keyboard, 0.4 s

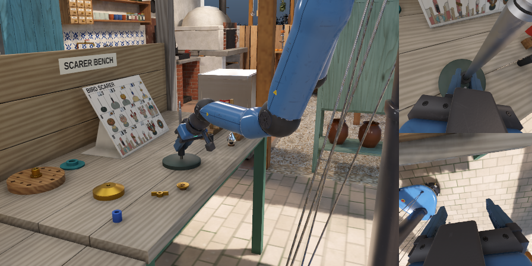R 418 339 1641, 0 100 0, 34 0 94, 94. L -73 398 1232, -41 71 57, 81 0 59, 22. Base. Camera 464, 0 27 96, 100 2 0

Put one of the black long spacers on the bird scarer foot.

L> a1 f10 w1 x10
